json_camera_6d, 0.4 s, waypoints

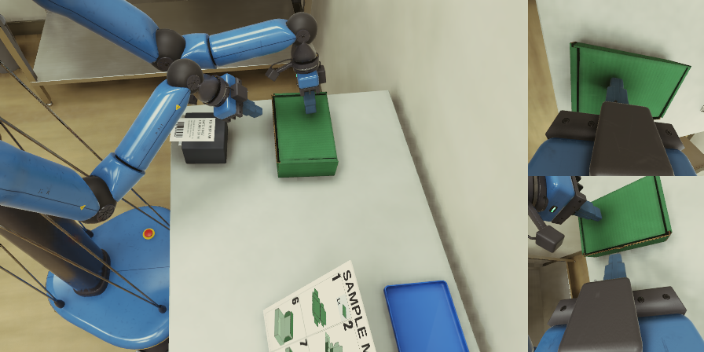R -22 -160 1033, 64 21 74, 4 95 -31, 0. L 125 -183 1118, 17 71 69, 5 69 -72, 0. Base. Camera 1827, 0 -52 -86
{"right": {"position": [-0.022, -0.160, 1.033], "rotation": [0.765, -0.229, -0.601, 0.043, 0.950, -0.308], "gripper": 0.000}, "left": {"position": [0.125, -0.183, 1.118], "rotation": [0.984, -0.161, -0.079, 0.054, 0.689, -0.723], "gripper": 0.000}, "base": [0.000, 0.000, 0.000]}

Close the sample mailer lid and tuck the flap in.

{"right": {"position": [-0.021, -0.160, 1.033], "rotation": [0.768, -0.227, -0.599, 0.041, 0.951, -0.307], "gripper": 0.000}, "left": {"position": [0.125, -0.188, 1.109], "rotation": [0.985, -0.152, -0.082, 0.046, 0.690, -0.722], "gripper": 0.000}, "base": [0.000, 0.000, 0.000]}
